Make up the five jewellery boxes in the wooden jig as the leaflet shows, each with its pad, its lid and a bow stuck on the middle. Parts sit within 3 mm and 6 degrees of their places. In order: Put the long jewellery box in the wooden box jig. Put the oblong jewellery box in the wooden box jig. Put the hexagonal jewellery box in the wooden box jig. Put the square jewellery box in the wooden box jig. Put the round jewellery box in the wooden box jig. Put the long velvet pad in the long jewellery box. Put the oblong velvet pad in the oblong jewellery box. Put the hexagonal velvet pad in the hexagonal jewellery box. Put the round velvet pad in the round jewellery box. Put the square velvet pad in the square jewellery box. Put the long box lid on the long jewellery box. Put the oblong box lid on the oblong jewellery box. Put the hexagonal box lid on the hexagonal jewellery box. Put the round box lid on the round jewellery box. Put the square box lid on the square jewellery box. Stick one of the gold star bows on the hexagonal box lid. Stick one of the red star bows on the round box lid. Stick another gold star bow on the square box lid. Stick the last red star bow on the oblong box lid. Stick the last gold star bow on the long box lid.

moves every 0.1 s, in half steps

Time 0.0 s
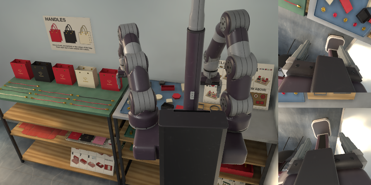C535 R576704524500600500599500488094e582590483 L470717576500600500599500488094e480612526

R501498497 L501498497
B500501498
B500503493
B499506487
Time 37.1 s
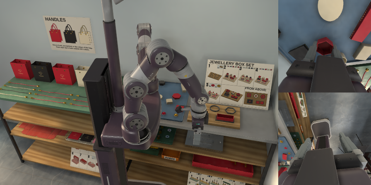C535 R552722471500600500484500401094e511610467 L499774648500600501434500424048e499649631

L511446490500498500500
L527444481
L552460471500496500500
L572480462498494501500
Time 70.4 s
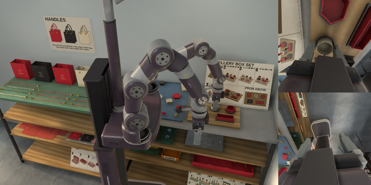C535 R552722471500600500484500401094e510610467 L609774588500600500469500405060e572658578

hold
L497494499
L499488498
L497476499
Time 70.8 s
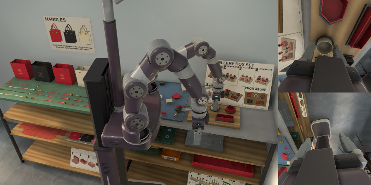C535 R552722471500600500484500401094e510610467 L609773588500600500469500405060e572657578

L492464501500496500500
L477464501500490500500
L461474502500480500500
L449486504500472500500
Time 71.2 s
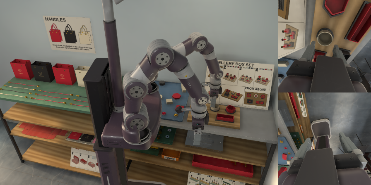C535 R552722471500600500484500401094e510610467 L603766589500600500480500402060e569650578

L441492504500468500500
L436496504498466501500
L436500504498466501500
L437500506501466502500
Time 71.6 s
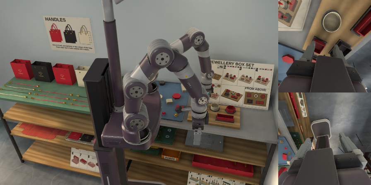C535 R552722471500600500484500401094e510610467 L590766590501600500506499400060e565644581

L438498510501466502500
L440496517501468502500
L447498530500468500500
L459498541500466500500
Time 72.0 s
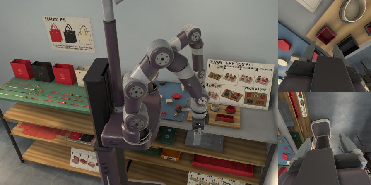C535 R552722471500600500484500401094e510610467 L579766594501600500528500404060e561641586

L467498548501466502500
L478498555501466502500
L486498559500466500500
L490498560500466500500
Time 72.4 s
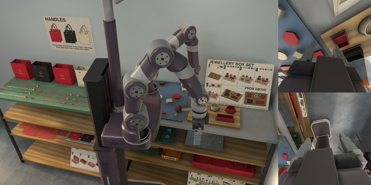C535 R552722471500600500484500401094e511610467 L574766608500600499555499417060e557642595

L492496561502466499500
L492496561503466501500
L492498559501466502500
L491498557500468500500
